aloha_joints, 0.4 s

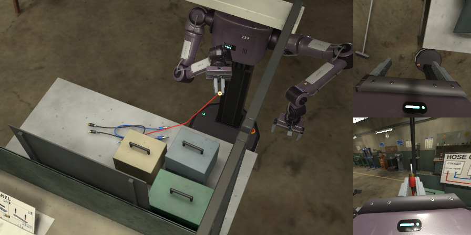R joints 43 2 -55 130 69 -71 -31, 509 32 595, 93 37 -5, 37 -93 2, 17. L joints -32 119 30 111 -75 20 130, 430 363 329, 0 0 -100, 0 -100 0, 110. Torso joints 870. Base. Camera 1547 256 2046, -49 -20 -85, -38 92 0
[-0.562, 2.083, 0.515, 1.945, -1.305, 0.355, 2.260, 1.00, 0.745, 0.034, -0.954, 2.263, 1.200, -1.233, -0.544, 0.15, 0.870, 0.000, 0.000, 0.000]

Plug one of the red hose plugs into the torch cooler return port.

[-0.563, 2.082, 0.515, 1.946, -1.304, 0.354, 2.261, 1.00, 0.843, 0.008, -0.879, 2.238, 1.193, -1.199, -0.551, 0.00, 0.871, 0.000, 0.000, 0.000]
